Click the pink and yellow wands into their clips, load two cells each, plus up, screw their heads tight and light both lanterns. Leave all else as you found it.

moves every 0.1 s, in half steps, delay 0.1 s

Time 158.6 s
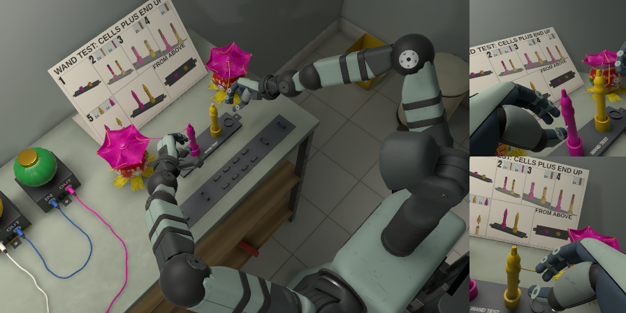C561 R490764437442577473453496588014t512526604i520552605m505552605r492534555e590693415 L459762404542575552558522422013t513473605i520448606m505447605r492466556e472704297

R487556498483506530500t500501500i500499500m500499500r499500500 L503556510513452468500t500499500i500501500m500502500r500500499
R490554497486506527500t500501500m500499500r499500500 L503554512513454468500m500501500r500501500
R490546497485506524500t500504499i500497499m500498499r500500499 L503548512511460471500r500500501
R491538499488506521500t500500501i500499500m501500500r501500500 L504540508509466477500
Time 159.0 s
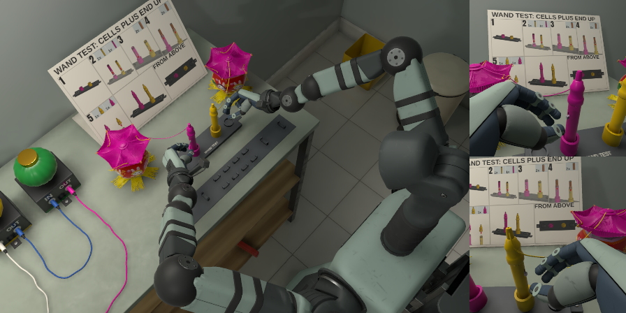C561 R487775437427560467457498590010t513528604i520551605m505550605r491534555e589705425 L459774407537559572585511448007t513470604i520450605m505450605r492466555e469711300

R494528498492504514500t500500501 L504528505507476483500
R498514499497502508500t500499501i500501501m500501501r500500501 L503514502504486491500
hold
hold
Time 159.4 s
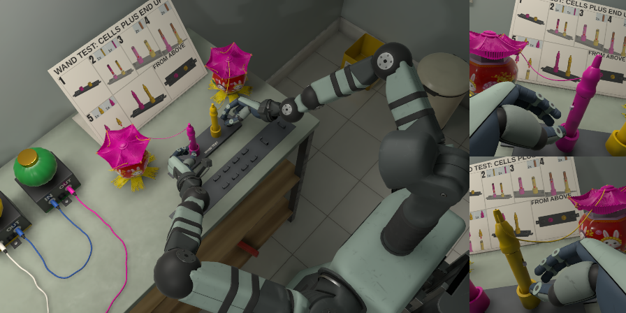C561 R485781437420550466460499592009t513528605i520550605m506550605r492534555e587714429 L459780409530550581594501465008t513471605i520450606m505450605r492466556e467716304

R502498497
hold
L500498500
L499498502
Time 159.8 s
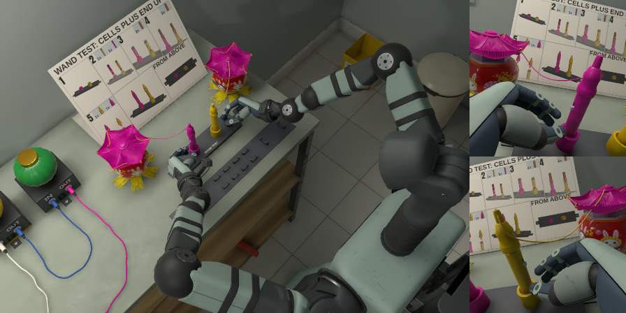C561 R485781437420550466461499592009t513529605i520550606m505550606r492534555e587714429 L459780409529550581594501465008t513471605i520450606m505450605r492466556e467716304

hold
hold
hold
R496498495500504500500 L508500503500496500500
R491498489499506502500 L511500508500494500500
